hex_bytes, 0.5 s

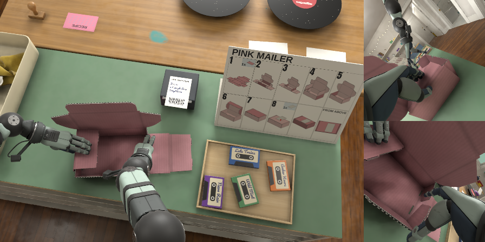R -118 1030 291, -1 99 -11, 8 11 99, 81, tips 4 -12 102, 17 86 105, 4 124 91, -15 119 85. L -336 1026 324, 29 96 -4, -95 29 13, 40, tips 15 -36 101, 16 -87 105, 4 -88 107, -11 -90 102. Base. Camera 1100, 1 92 38, 100 -1 0

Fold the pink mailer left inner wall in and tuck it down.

7FD80F8617007F5802000800800800800800800800879777800800800800800800800800800871800800800800800800800800800800800800800800800
